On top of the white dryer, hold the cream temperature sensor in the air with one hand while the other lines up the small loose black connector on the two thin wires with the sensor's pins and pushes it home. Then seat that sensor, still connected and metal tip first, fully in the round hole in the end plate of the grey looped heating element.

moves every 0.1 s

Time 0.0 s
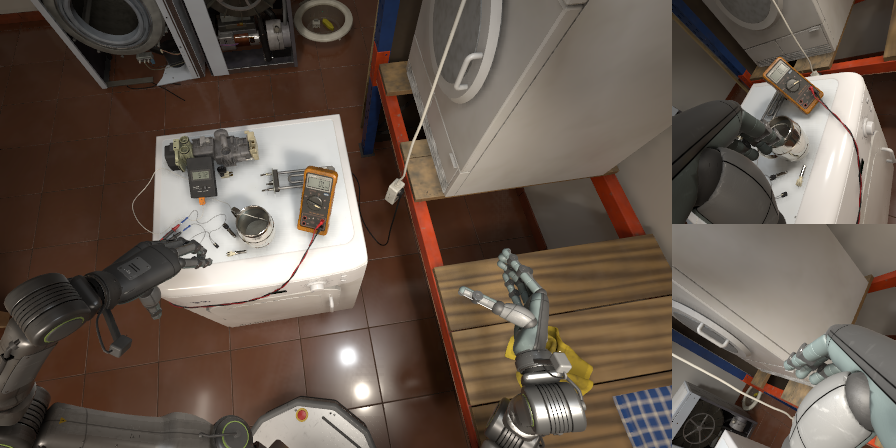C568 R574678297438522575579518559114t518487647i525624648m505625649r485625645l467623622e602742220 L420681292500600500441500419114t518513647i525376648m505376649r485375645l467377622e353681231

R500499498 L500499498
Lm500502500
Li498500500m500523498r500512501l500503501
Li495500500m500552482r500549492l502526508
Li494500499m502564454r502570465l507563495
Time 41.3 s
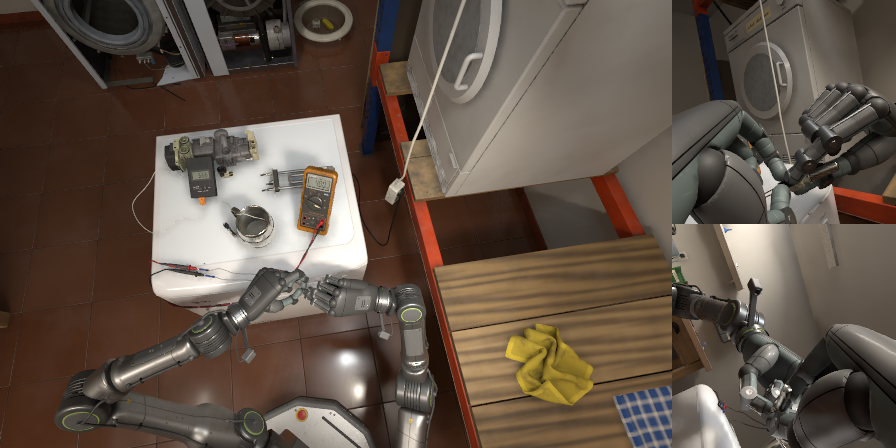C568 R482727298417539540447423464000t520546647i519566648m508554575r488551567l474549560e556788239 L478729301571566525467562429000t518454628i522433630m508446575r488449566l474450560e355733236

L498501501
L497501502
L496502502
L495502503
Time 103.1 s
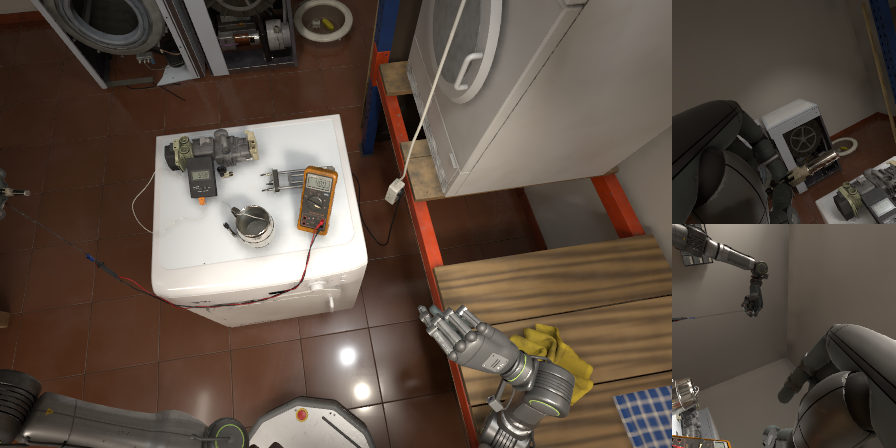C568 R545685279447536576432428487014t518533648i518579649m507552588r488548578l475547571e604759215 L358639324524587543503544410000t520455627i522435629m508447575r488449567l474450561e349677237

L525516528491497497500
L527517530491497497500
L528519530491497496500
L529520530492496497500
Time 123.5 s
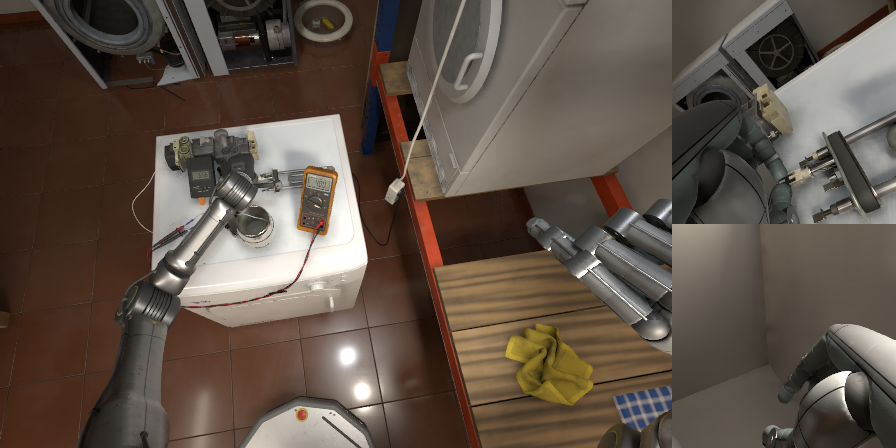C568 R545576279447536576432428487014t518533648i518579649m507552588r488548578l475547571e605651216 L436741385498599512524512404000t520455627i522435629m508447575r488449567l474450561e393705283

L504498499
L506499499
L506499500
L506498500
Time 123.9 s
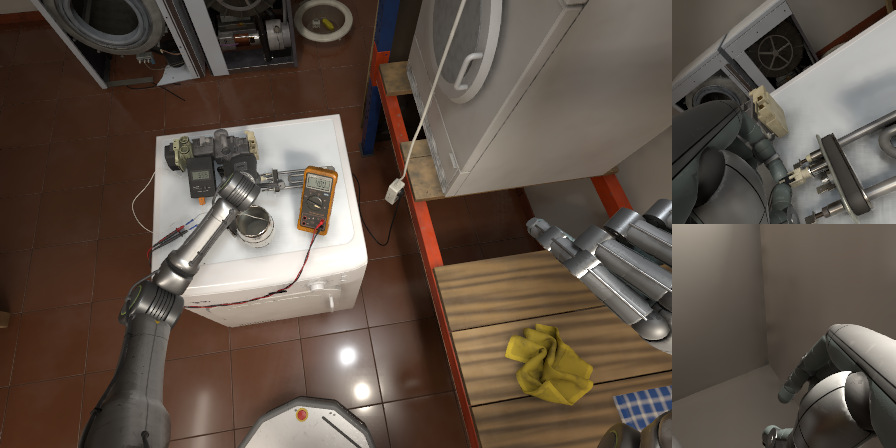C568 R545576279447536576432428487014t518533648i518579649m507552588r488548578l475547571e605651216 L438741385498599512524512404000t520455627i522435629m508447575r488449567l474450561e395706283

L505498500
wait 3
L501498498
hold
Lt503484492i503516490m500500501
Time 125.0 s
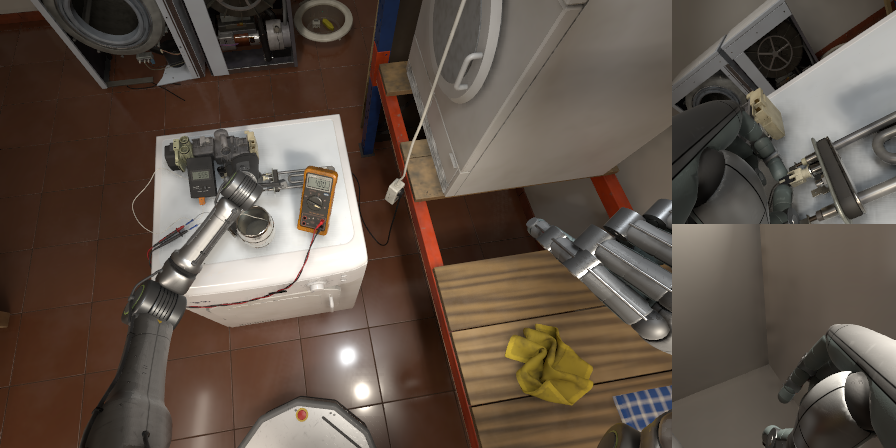C568 R545576279447536576432428487014t518533648i518579649m507552588r488548578l475547571e605651216 L439741385498599512524512404000t520457627i522432629m508448584r488452572l475453566e396706284

Lt501504501i499496500m500500503r500500502
L499498499t500502501i499499500m500500502r500500502l501501503
L498498499t500500501m500501502r500500502l500500502
L498498498t500499500i500501500r500500502
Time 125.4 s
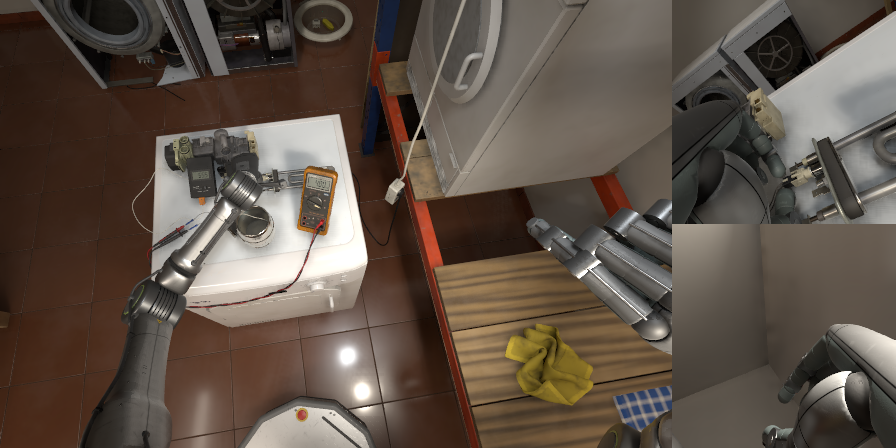C568 R545576279447536576432428487014t518533648i518579649m507552588r488548578l475547571e605651216 L439741385498599512524512404005t521460628i521428630m508448587r488452575l475454570e396706284

L499498498r500500502
Lr500500502
Lr500500502
hold
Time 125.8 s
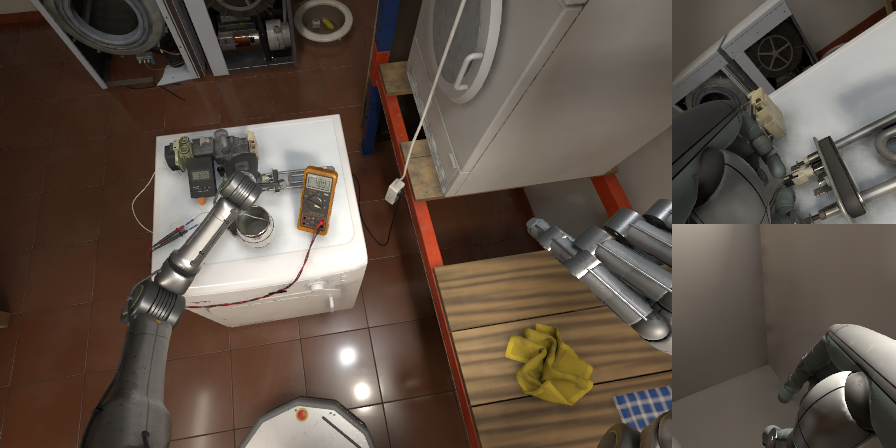C568 R545576279447536576432428487014t518533648i518579649m507552588r488548578l475547571e605651216 L439741385498599512524512404003t521459628i521429629m508448589r488452578l474453571e396706284

hold
hold
hold
hold
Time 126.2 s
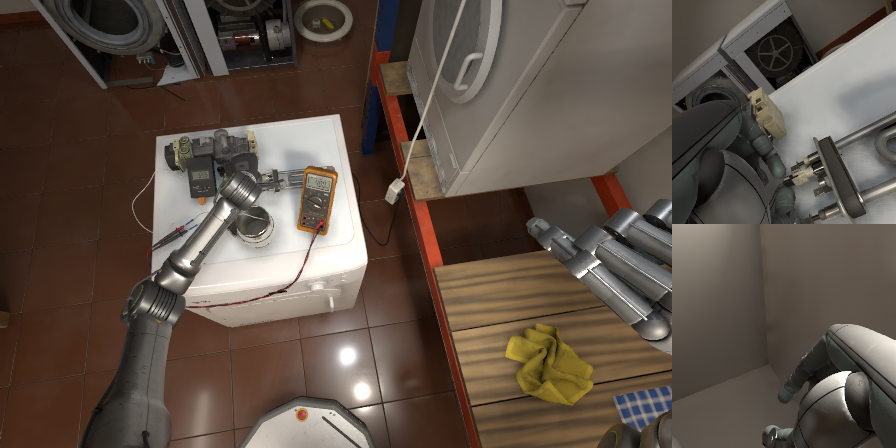C568 R545576279447536576432428487014t518533648i518579649m507552588r488548578l475547571e605651216 L439741385498599512524512404003t521459628i521429629m508448589r488452578l474453571e396706284

hold
hold
hold
hold
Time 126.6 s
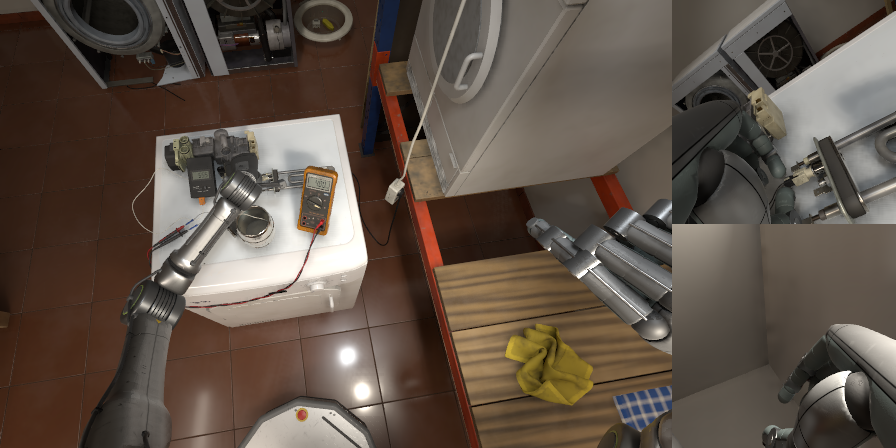C568 R545576279447536576432428487014t518533648i518579649m507552588r488548578l475547571e605651216 L439740385498599512524512404003t521459628i521429629m508448589r488452578l474453571e396706284

hold
hold
hold
hold
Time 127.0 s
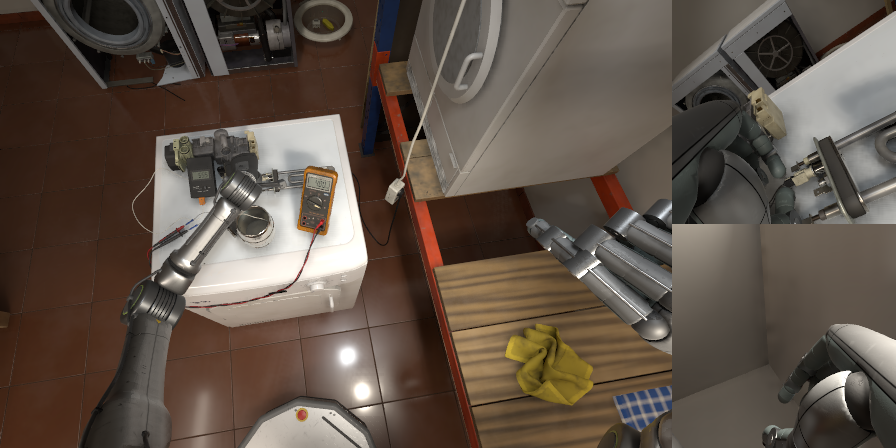C568 R545576279447536576432428487014t518533648i518579649m507552588r488548578l475547571e605651216 L439740385498599512524512404003t521459628i521429629m508448589r488452578l474453571e396706284

hold
L500498499499503501500
L501497500498505502500
L502496500497507503500
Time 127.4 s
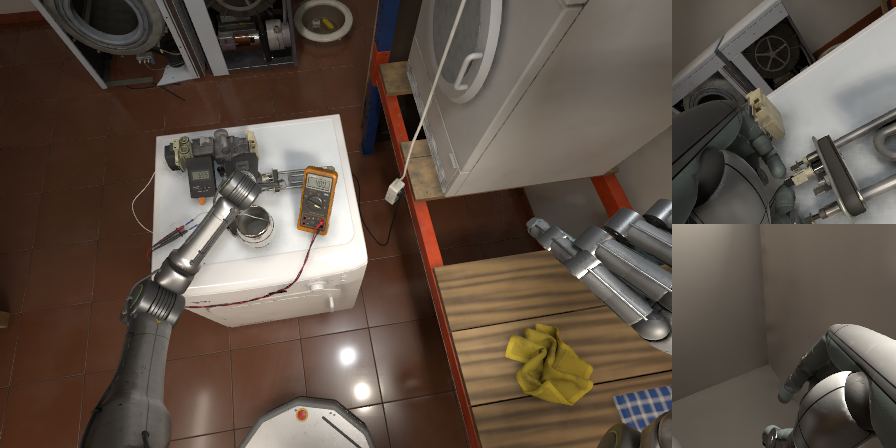C568 R545576279447536576432428487014t518533648i518579649m507552588r488548578l475547571e605651216 L439740385497599511521511403003t521459628i521429629m508448589r488452578l474453571e396705284

L502496500497507503500
hold
hold
L500498499
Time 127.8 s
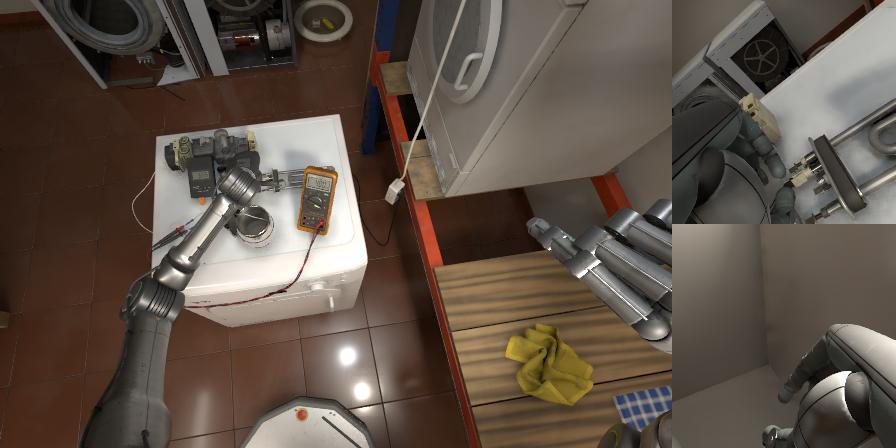C568 R545576279447536576432428487014t518533648i518579649m507552588r488548578l475547571e605651216 L439740386495600508515509402003t521459628i521429629m508448589r488452578l474453571e396704285

hold
L500498499500500501500
hold
hold
Lt500499500i500501500
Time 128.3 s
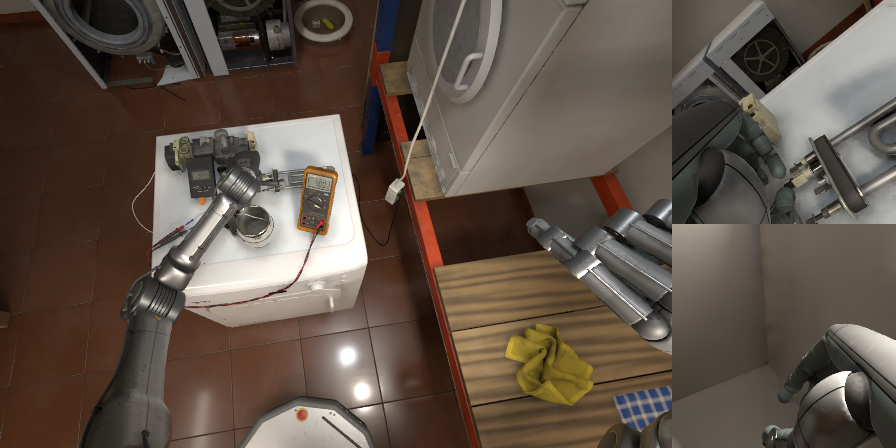C568 R545576279447536576432428487014t518533648i518579649m507552588r488548578l475547571e605651216 L439740386495600508515509402003t521459628i521429629m508448589r488452578l474453571e396704285

Lt500496500i501505500
hold
Lt500496500i501505500
Lt499497500i500505500
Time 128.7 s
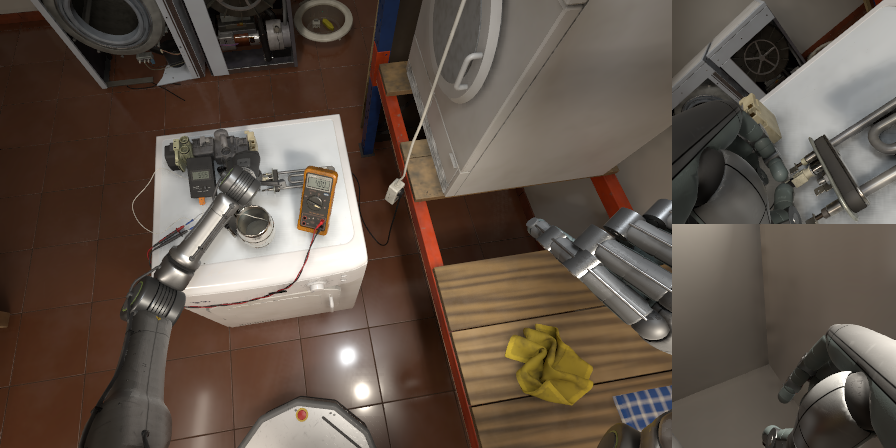C568 R545576279447536576432428487014t518533648i518579649m507552588r488548578l475547571e605651216 L439740386494600508515509402000t521455628i522433630m508448589r488452578l474453571e396704285

Lt500497500i500505500
Lt500501500i499500500
Lt501499498i501502498m500500499r500500499l501500499
Lt501496498i501504498m500500496r500500496l501500497
hold
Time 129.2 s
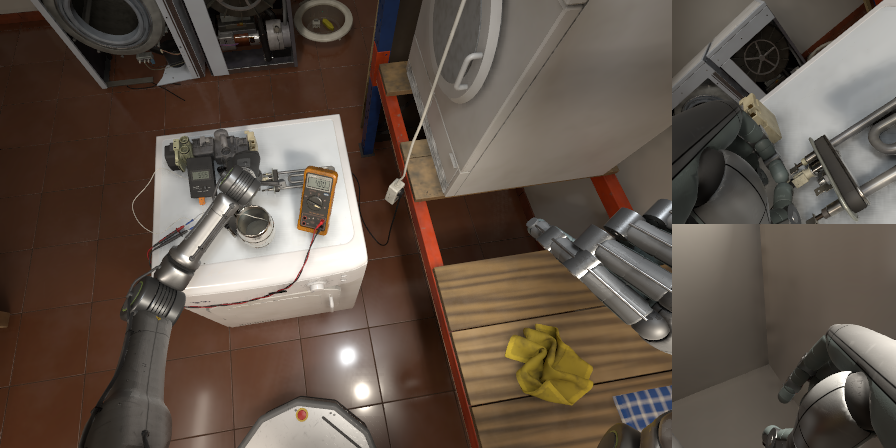C568 R545576279447536576432428487014t518533648i518579649m507552588r488548578l475547571e605651216 L439740386494600508515509402000t521454627i523436629m508448587r488452577l475453570e396704285

Lt500496499m500500496r500500496l501500497
Lm500500496r500500497l501500497
Lm500500496r500500497
Li500504498m500500496r500499497l500500497
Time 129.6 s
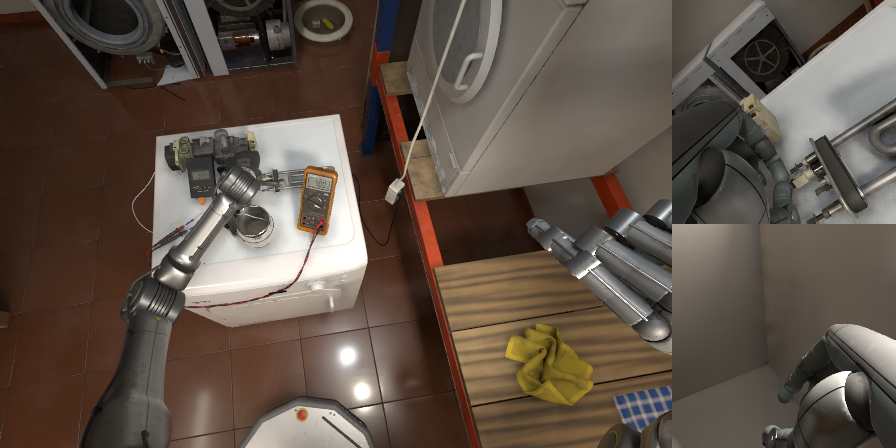C568 R545576279447536576432428487014t518533648i518579649m507552588r488548578l475547571e605651216 L439740386495599508515509402000t521453627i523436630m508448582r489452573l475453566e396704285

L500499499t500498499i500503499m500500498
L500493499t500499500i500501500m500500501r500500501l500500501
L500485499500501500500t500501500i500499500m500500502
L501478498499504501500t500502500i500497500m500500503r500500502
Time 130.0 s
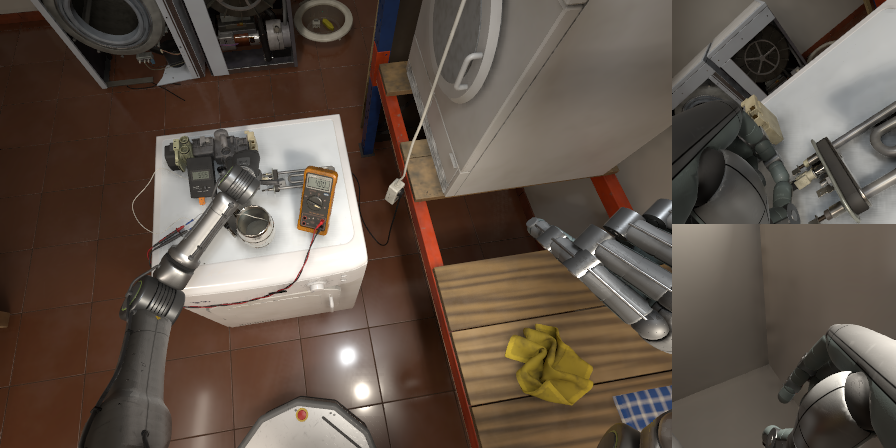C568 R545577279447536576432428487014t518533648i518579649m507552588r488548578l475547571e605651216 L439738386495600508515509402000t521453628i522437630m508448581r489452572l475453566e396703286

L502476497498509503500t500506500i499493500m500500503r500500502l500500502
L502477497497513505500t500509500i499491500m499500505r500500502l500500502
L502479498496517506500t500511501i499489500m500501504r499500502l500500502
L502479497496519507500t499512502i498489500m500500503r499500502l500500502
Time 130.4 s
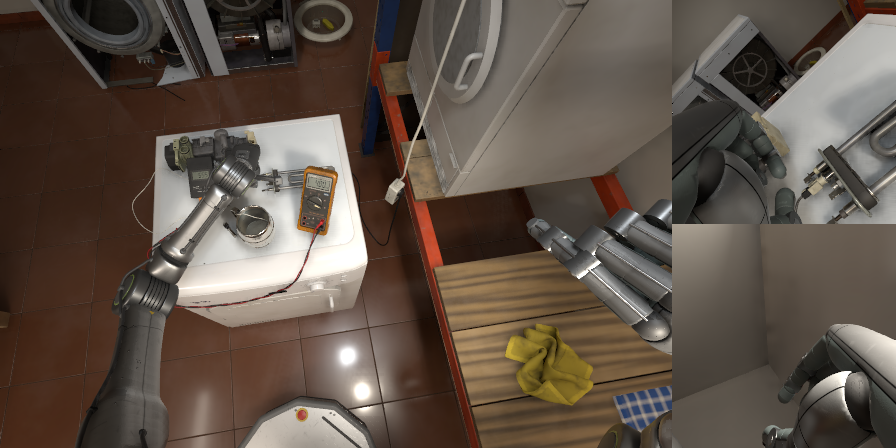C568 R545576279447536576432428487014t518533648i518579649m507552588r488548578l475547571e605651216 L440731385491599507503507400003t521460627i522429630m508449585r489452574l475453568e394699289

L502479497496520507500t499512502i498489500m500499502r500500502l500500502
L503479496496520507500t499511501i499489500r500500502
L503479497496521506500t498511504i498489503r500500502l501500501
L503480497496521506500t497511510i498490509r500500502l501500501
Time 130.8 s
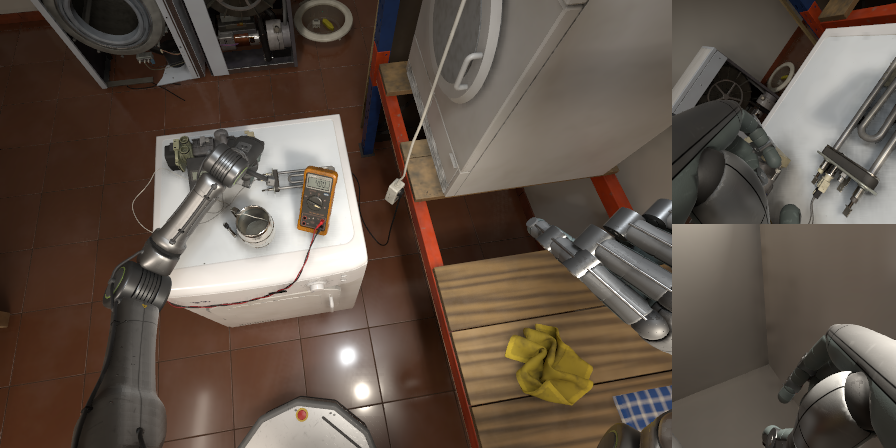C568 R545576279447536576432428487014t518533648i518579649m507552588r488548578l475547571e605651216 L440724384483598504475500403028t519476630i520413630m508448588r488452577l474453570e391693292

L503481497496521506500t498507509i498492510
L503483497496521505500t498503505
L503484497496521505500t499501501
L503486497496521504500t499501501
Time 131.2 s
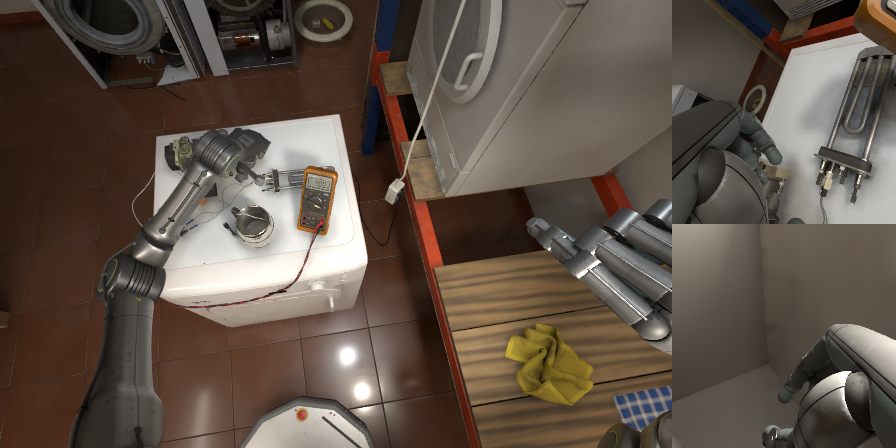C568 R545576279447536576432428487014t518533648i518579649m507552588r488548578l475547571e605651216 L441718384477597505451493413039t517483639i518405640m508448588r488452578l475453571e390688295

L503488497496521503500t501501500
L504490497496522502500
L503492497496522502500
L504494498496522501500
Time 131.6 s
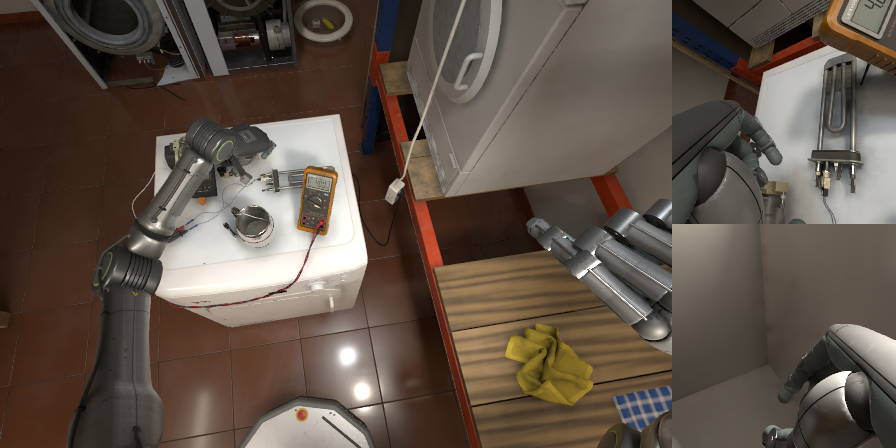C568 R545576279447536576432428487014t518533648i518579649m507552588r488548578l475547571e605651216 L442715383475597506433487427040t518484639i518405640m508448588r488452578l475453571e390684297

L504497499496521500500
L504500499496521499500
L504503499495521497500
L505505500495521495500
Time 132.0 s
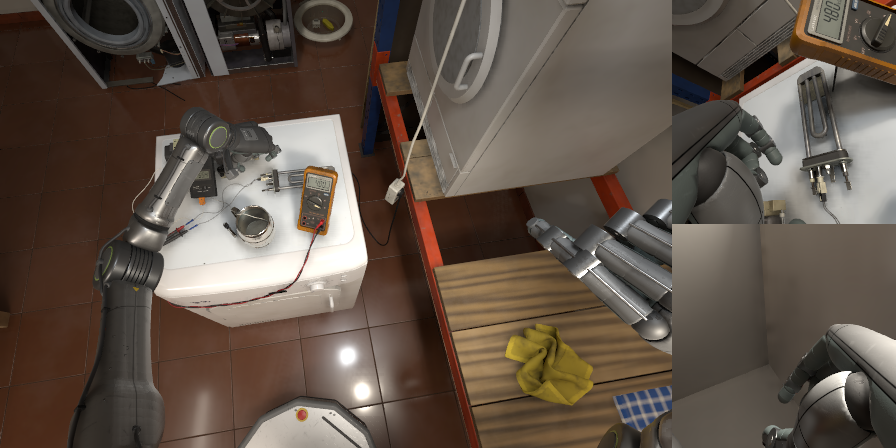C568 R545576279447536576432428487014t518533648i518579649m507552588r488548578l475547571e605651216 L443715384477597508416484448040t518484639i518405640m508448588r488452578l475453571e392681299

L505508501495520493500
L505511501495519492500
L505513502495518491500
L504514502496515489500
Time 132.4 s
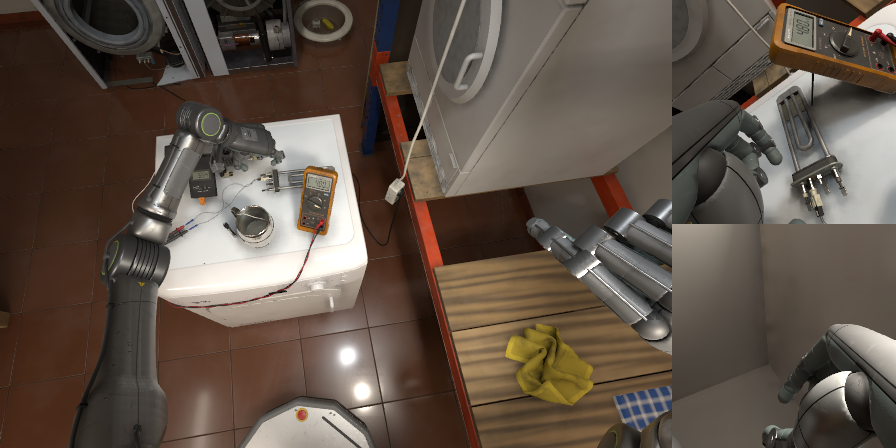C568 R545576279447536576432428487014t518533648i518579649m507552588r488548578l475547571e605651216 L446719384488599505404490474040t518484639i518405640m508448588r488452578l475453571e396679302

L504512503496513489500
L503511502497510489500
L503510502498507490500
L502511500498504493500
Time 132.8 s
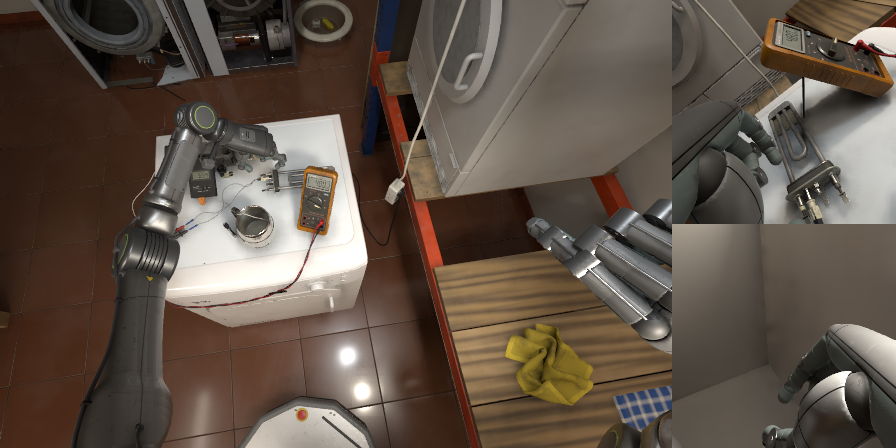C568 R545576279447536576432428487014t518533648i518579649m507552588r488548578l475547571e605651216 L448724386502600502401503488040t518484639i518405640m508448588r488452578l475453571e401677305

L502511500499503495500
L501508499
hold
hold
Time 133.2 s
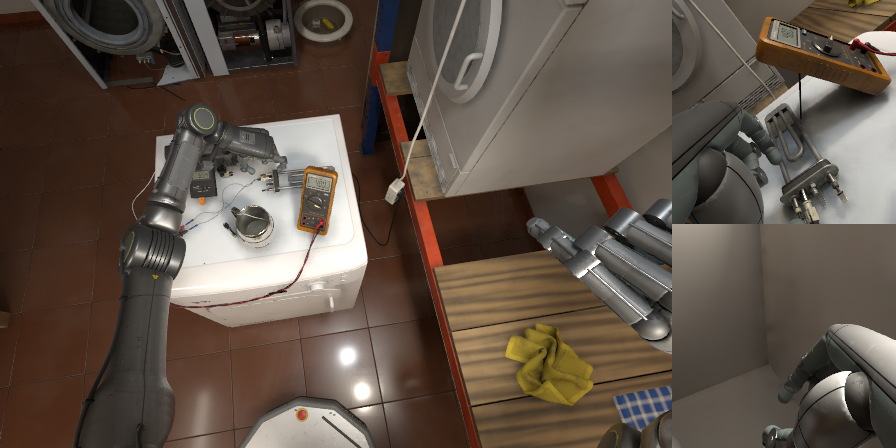C568 R545576279447536576432428487014t518533648i518579649m507552588r488548578l475547571e605651216 L448728386507600501401507491040t518484639i518405640m508448588r488452578l475453571e404677305

hold
L499505498
L499512498500499500500
L500517497
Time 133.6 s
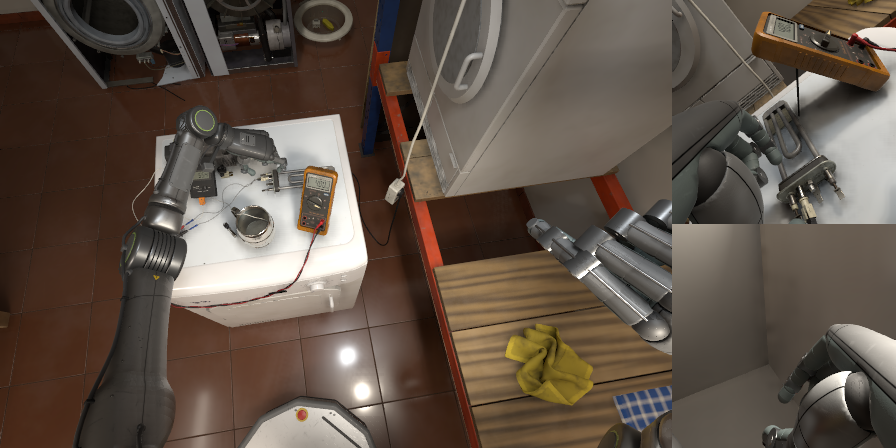C568 R545576279447536576432428487014t518533648i518579649m507552588r488548578l475547571e605651216 L448730386507600501401507490040t518484639i518405640m508448588r488452578l475453571e405677305

L500517497
L500514497
L500510498500500501500
hold
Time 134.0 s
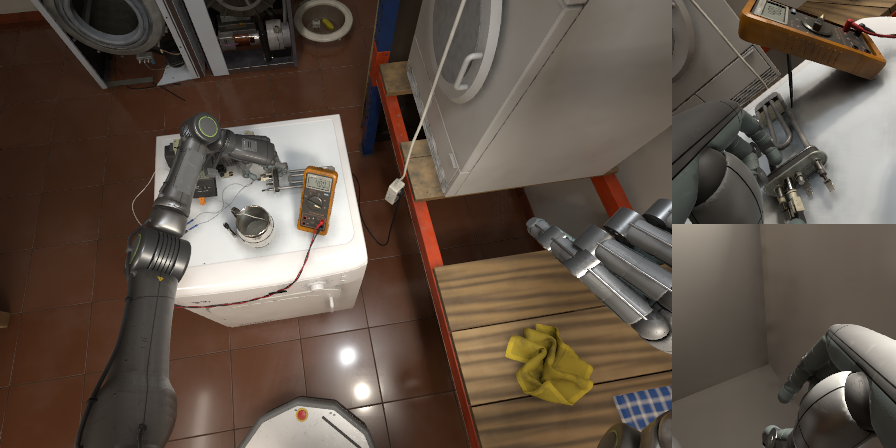C568 R545576279447536576432428487014t518533648i518579649m507552588r488548578l475547571e605651216 L448736386507600500401507490040t518484639i518405640m508448588r488452578l475453571e406679305

hold
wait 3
L500498497
hold
hold
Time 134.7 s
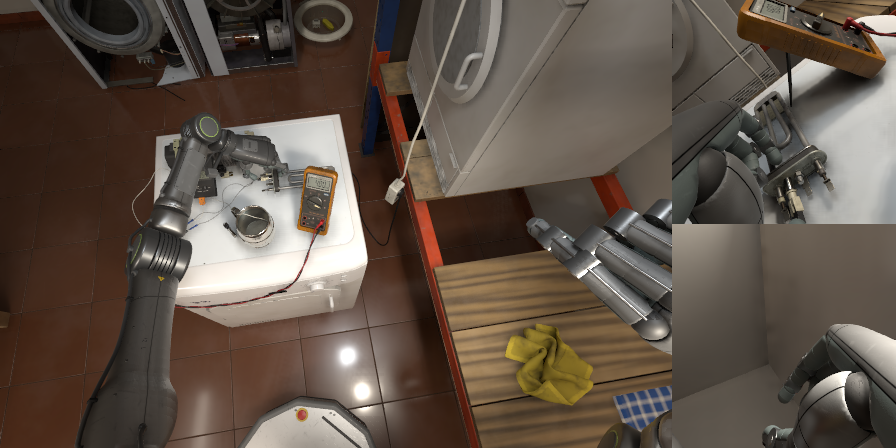C568 R545576279447536576432428487014t518533648i518579649m507552588r488548578l475547571e605651216 L448736386506600500401506490040t518484639i518405640m508448588r488452578l475453571e406679305

hold
L503502497500500501500t500498497i500502497
L506506497500500503500t501495492i501505492
L506506497t501495492i501505492
Lt501495492i500500499
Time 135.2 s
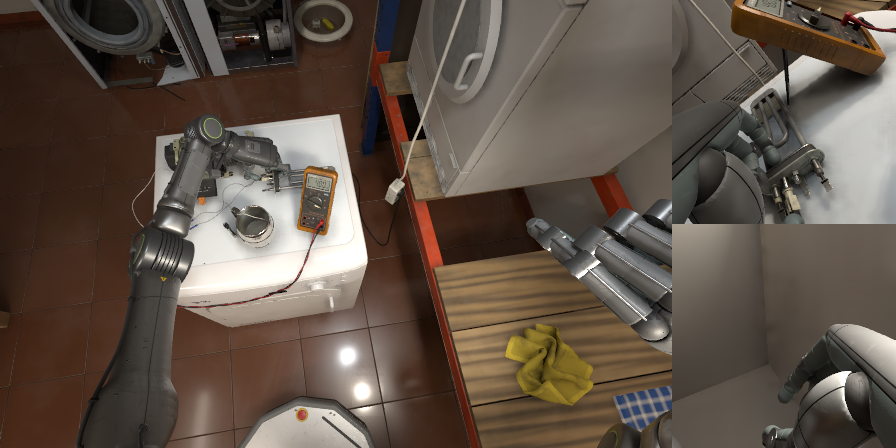C568 R545576279447536576432428487014t518533648i518579649m507552588r488548578l475547571e605651216 L449738386504600500401504490034t518480632i518408633m508448588r488452578l475453571e408680305

Lt500499502i500501502
Lt499496503i500506501m500500498r500500498l500500498
Lt499496504i501509499m500500496r500500496l500500497
Lt500497501i501506499
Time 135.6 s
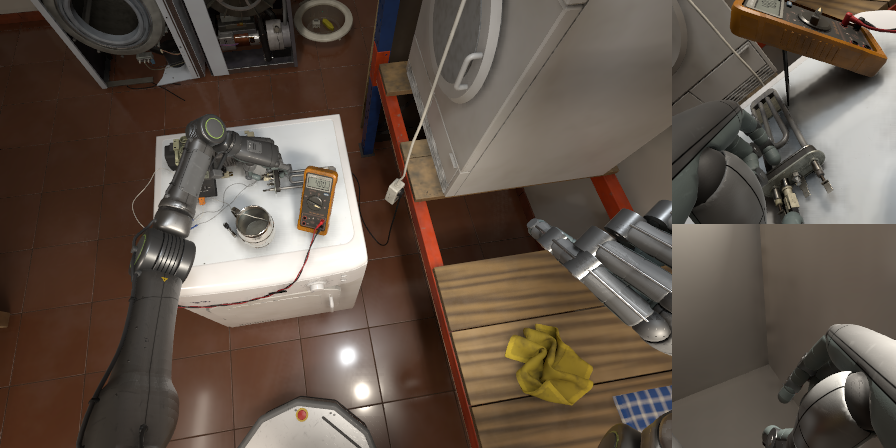C568 R545576279447536576432428487014t518533648i518579649m507552588r488548578l475547571e605651216 L450737386504600500401504490034t518480634i518408635m508448586r488452576l475453569e408680305

Lt501495498i501506498m500500496r500500497l501499497
Lt501493498m500500496r500499497l501499497
L500501498i501506499r500499497
Lt500492498i501507498m500500497r500499497l500499498
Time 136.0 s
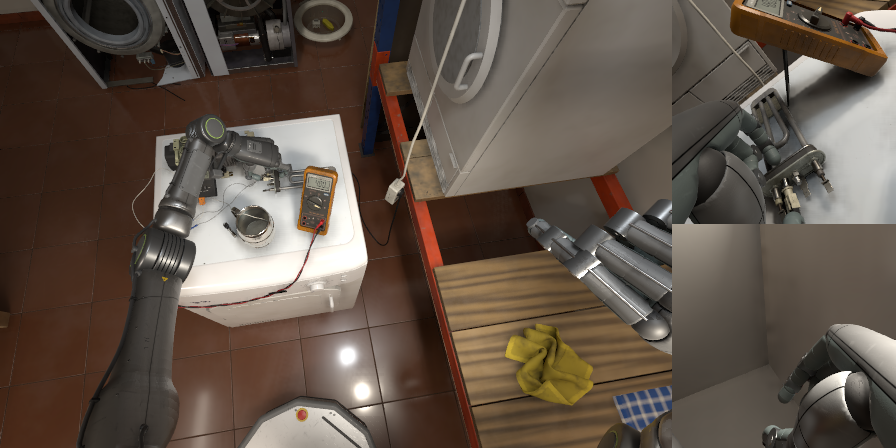C568 R545576279447536576432428487014t518533648i518579649m507552588r488548578l475547571e605651216 L450738386504600500401504490034t519480634i518409634m508448581r488451572l475452566e408680305

Lt500491498i501508498m500500497r499499497l500499498
Li501509498l500499498
Lt500490498i501510498m500499498r500499498l500499498
Lt501489498m500499498r500499498l500500498
Lt501488497i502511497m500499498r500499498l500500498
Lm500500498r500499498
Lm500500498l500499499
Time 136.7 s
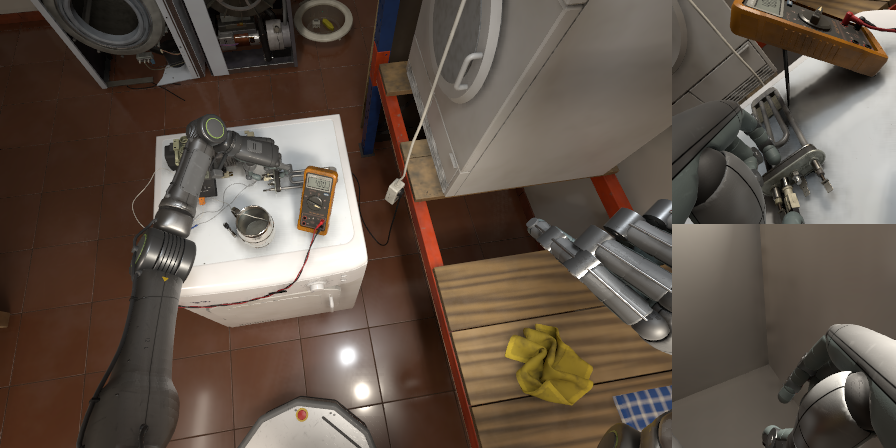C568 R545576279447536576432428487014t518533648i518579649m507552588r488548578l475547571e605651216 L450738386504600500401504490034t518480633i519408634m508447576r488449568l474451562e409680305

hold
hold
hold
Lr499500499
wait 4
Li501511498
hold
L499500498t500491498i501509498m500499499r500499499l501500499
L499499498t500489498i501511498
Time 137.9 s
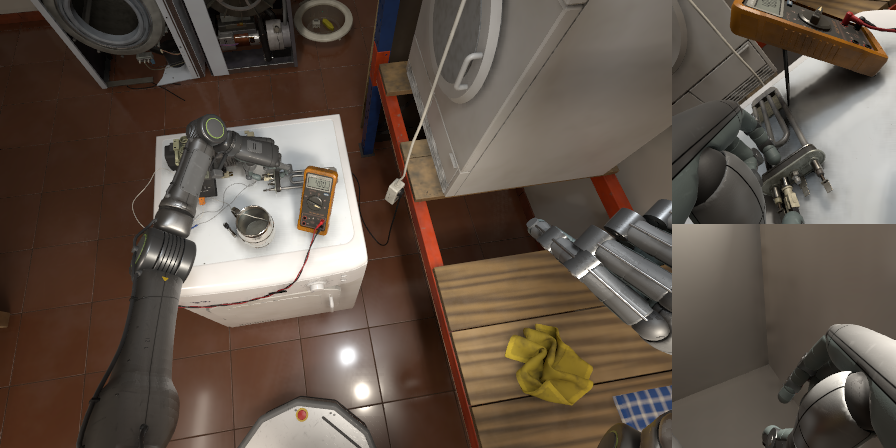C568 R545576279447536576432428487014t518533648i518579649m507552588r488548578l475547571e605651216 L450738386504600500401504490034t518479633i518408634m508446575r488449566l474450561e409680305

L499498498
L499497498
Li502512497
Lt501489497
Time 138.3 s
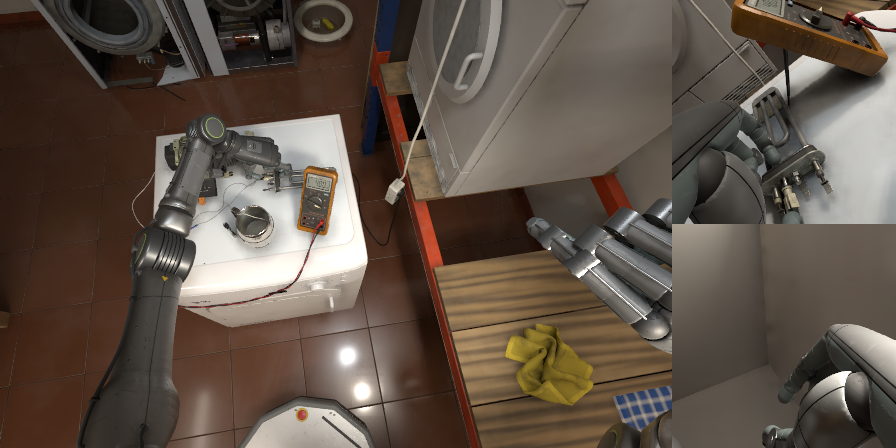C568 R545576279447536576432428487014t518533648i518579649m507552588r488548578l475547571e605651216 L450737386504600500401504490035t518479633i518408635m508446574r488448566l474450560e408680305

Lm500501501
hold
hold
hold
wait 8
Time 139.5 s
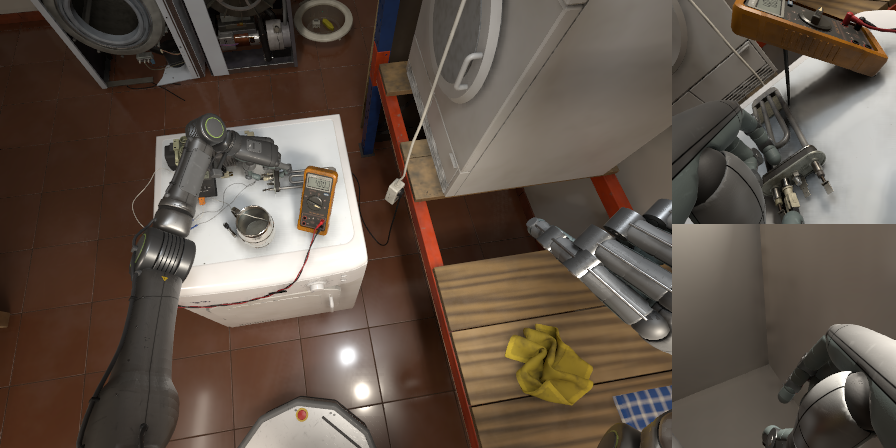C568 R545576279447536576432428487014t518533648i518579649m507552588r488548578l475547571e605650216 L450737386504600500401504490034t518479633i518408635m508447575r488448566l474450560e408680305

hold
L500498497
hold
Lr501500500l500500501
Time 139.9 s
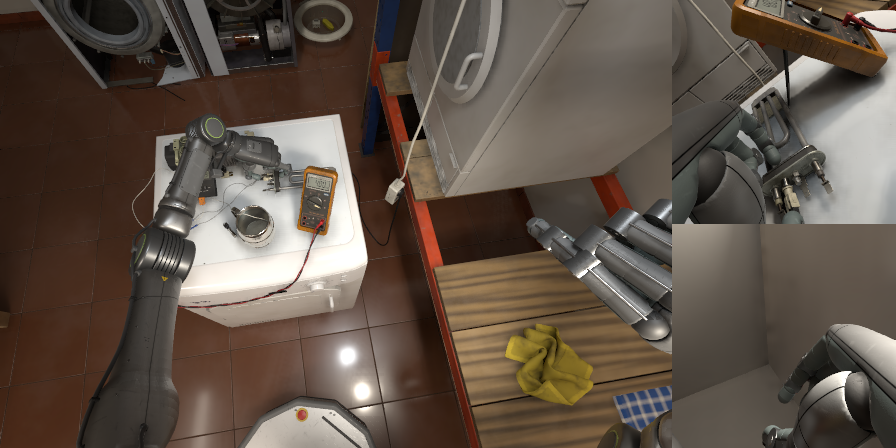C568 R545576279447536576432428487014t518533648i518579649m507552588r488548578l475547571e605651216 L450737386504600500401504490034t518479633i518408635m508447575r488448566l474450560e408680305

hold
hold
Lr499500500
Ll501500500
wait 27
L501496498t501493498i501508498
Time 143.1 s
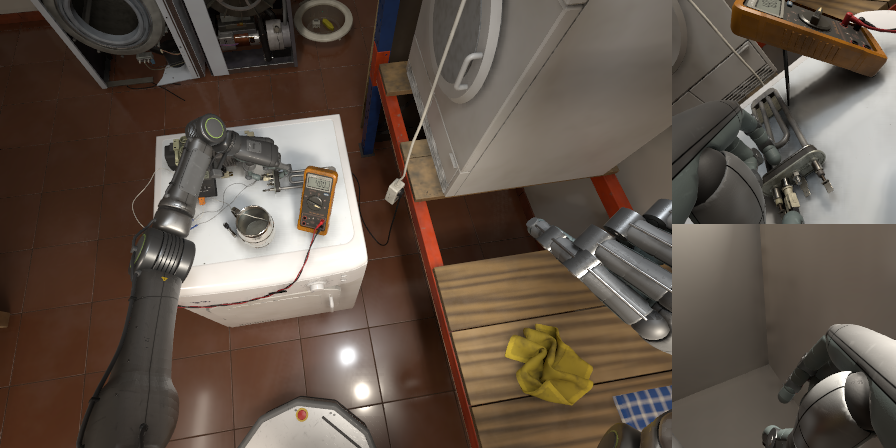C568 R545576279447536576432428487014t518533648i518579649m507552588r488548578l475547571e605651216 L450737386504600500401504490034t518479633i518408635m508447575r488449566l474450561e408680305

L501494497501499499500t500498500i500502500
Lt500500501i500500501
L499496497t499504503i499496503
L498498498500500499500t500504503m500501502r500501502l500501501
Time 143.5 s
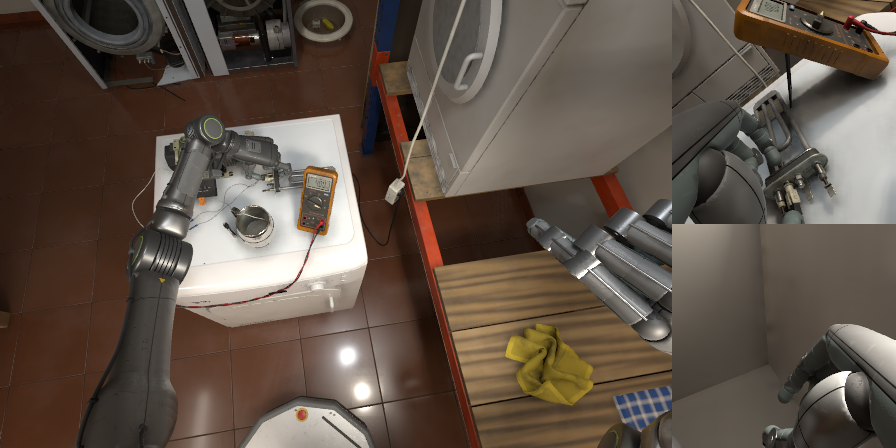C568 R545576279447536576432428487014t518533648i518579649m507552588r488548578l475547571e605651216 L450736386504600501401505489034t518479635i518408636m508447575r488449566l474450561e407681304

L497498498t500503502m500501507l500500503
Lt500502501r500502507l500501505
L499498497m500500507r500501504l501502507
Lm500500507r500502508
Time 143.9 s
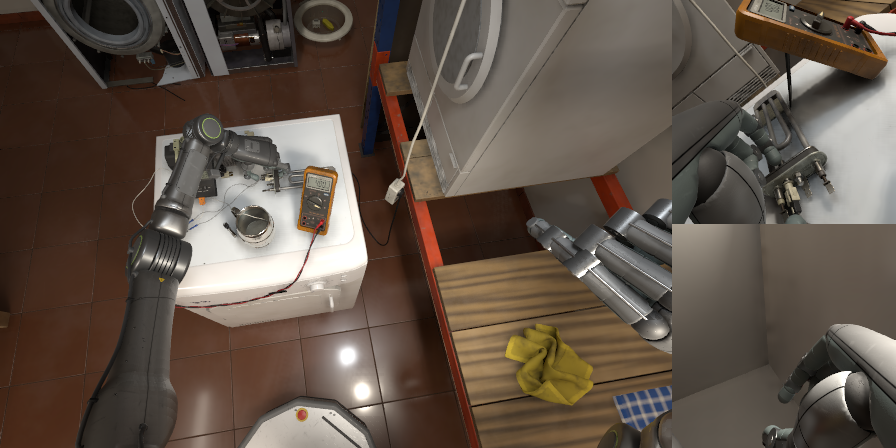C568 R545576279447536576432428487014t518533648i518579649m507552588r488548578l475547571e605651216 L449736386505600501401505489036t518482636i518407637m508448582r488451572l474452566e406680304

Ll501501502
L500498498r500502504l501500502
Lt500498497i501501497m500500502r500500503l501501502
L501500498t500496495i500502497
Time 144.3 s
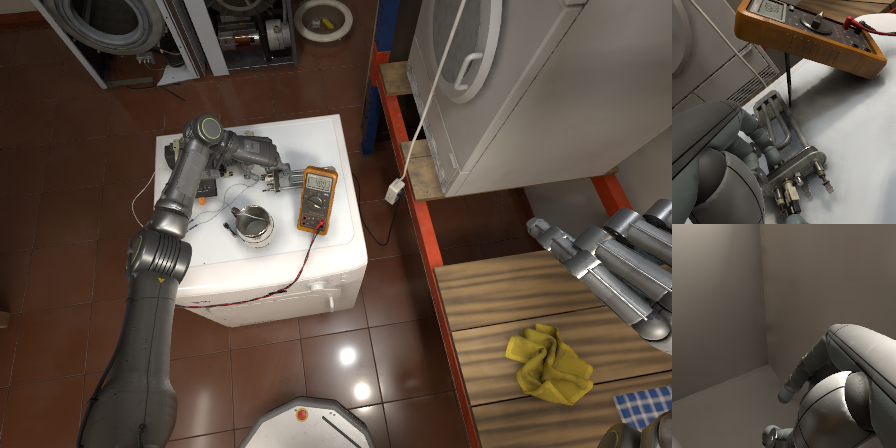C568 R545576279447536576432428487014t518533648i518579649m507552588r488548578l475547571e605651216 L449736386505600501401505489035t518481634i518408635m508448588r488452578l475453570e406680304

L502502498t500496500i501503500m500500499r500499500
L503503498500499499500t500494501i501507501m500500496r500500497l500499497
L503504498t500491501i501510500l501500497
Lt500491498i501510497m500500496r500500496l501499497
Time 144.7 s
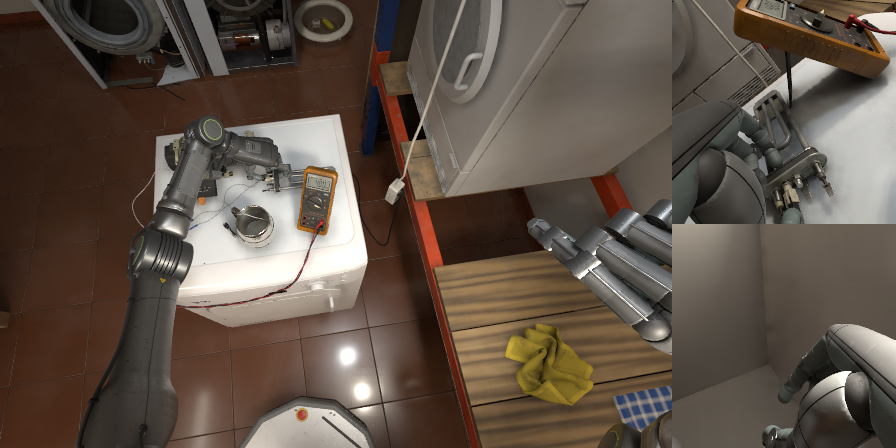C568 R545576279447536576432428487014t518533648i518579649m507552588r488548578l475547571e605650216 L450737386506600501401506489028t518476634i519412636m508448585r488452576l475453568e407681304

Lm500500496r500500497l501499497
Lm500500496r500500497
Lt501493497i501506497m500500496r500500497l500500497
Lt501492497m500500496r500499497l500500497
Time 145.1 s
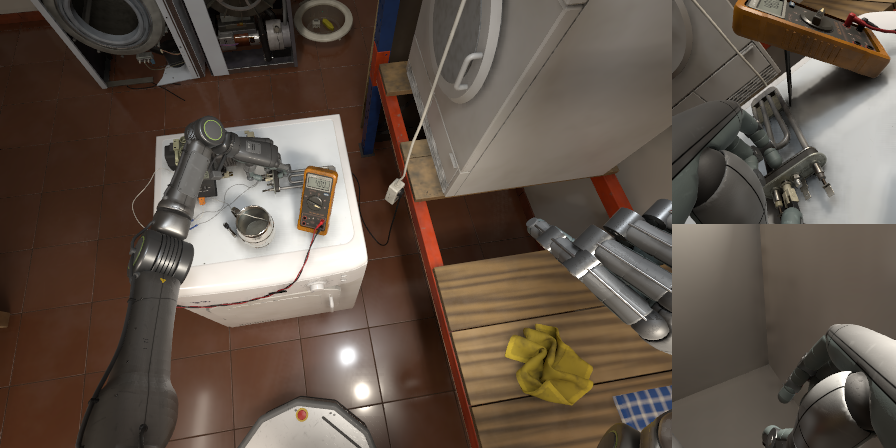C568 R545576279447536576432428487014t518533648i518579649m507552588r488548578l475547571e605651216 L450738386506600501401506489028t518476634i519413634m508448580r488452572l475452565e407681304

Li501507497m500500496r500499497
Lt500492497m500500497r500499497l500499497
Lm500499497r500499497
Li501507497
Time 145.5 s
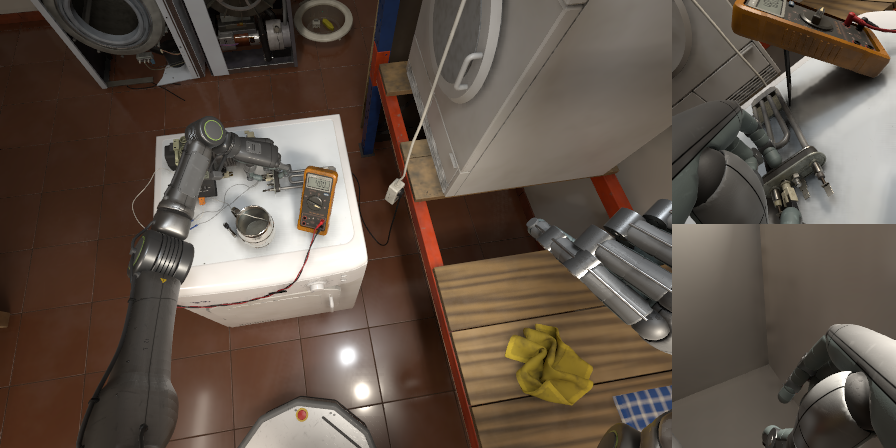C568 R545576279447536576432428487014t518533648i518579649m507552588r488548578l475547571e605651216 L450738386506600500401506489028t518476632i519413633m508447575r489451568l474451561e407681304

Lt501492497m500499499r499499498l500499499
Li501508497r499498499
Lt501487496i502513496m500500501
Lt502478492i504521491r500499501l501500501
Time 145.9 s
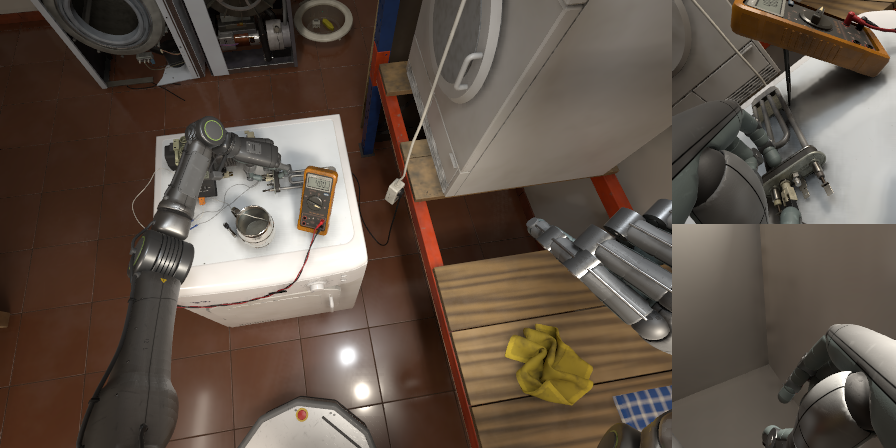C568 R545576279447536576432428487014t518533648i518579649m507552588r488548578l475547571e605651216 L450738386506600500401506489028t518476631i519413632m508447575r488449567l474450560e407681304

Lt503472490i505526488r500499500
Lt503472489
L501497498t504470485i505526485m500500499l500500499
Lr500500499
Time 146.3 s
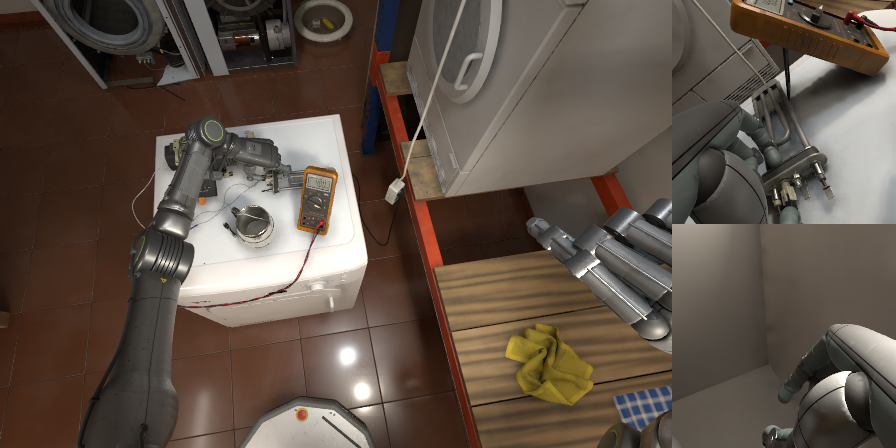C568 R545576279447536576432428487014t518533648i518579649m507552588r488548578l475547571e605650216 L450738386505600500401505488027t518476631i521415629m508447575r488449567l474450561e407681304

Li504525487
hold
hold
hold
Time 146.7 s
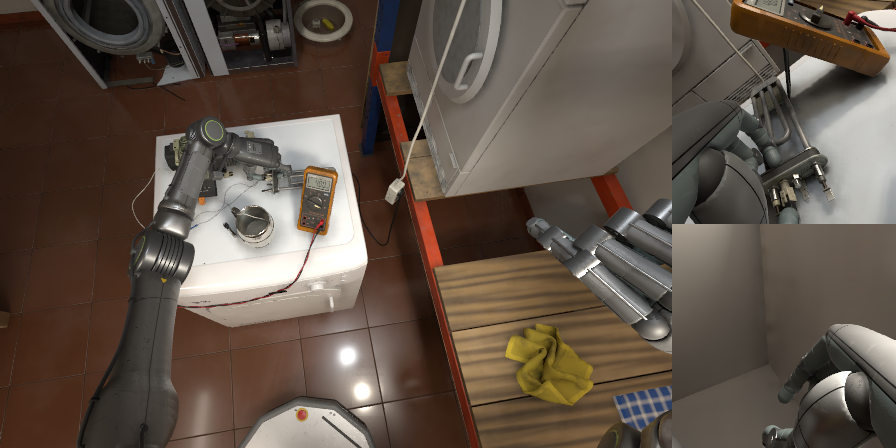C568 R545576279447536576432428487014t518533648i518579649m507552588r488548578l475547571e605650216 L450738386505600500401505489027t517476630i521416629m508447575r488449567l474450560e407681304

hold
hold
hold
hold
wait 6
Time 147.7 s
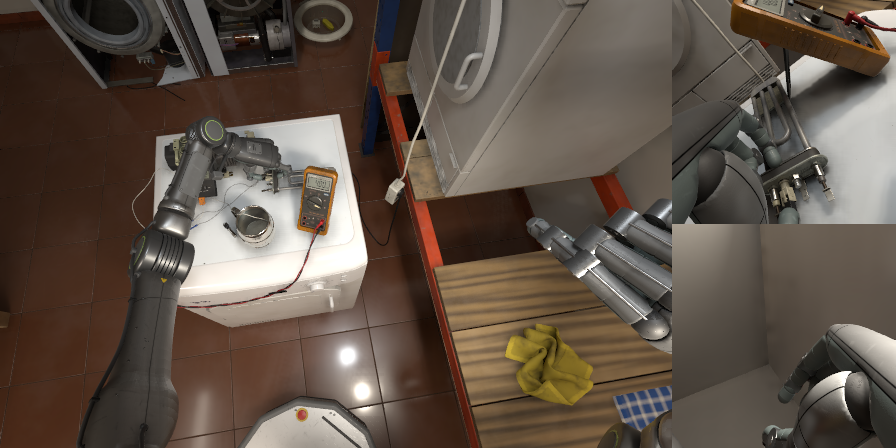C568 R545576279447536576432428487014t518533648i518579649m507552588r488548578l475547571e605650216 L450738386505600500401505489027t517476630i521416629m508447575r488449567l474450560e407681304

hold
hold
hold
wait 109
L501497498500500502500
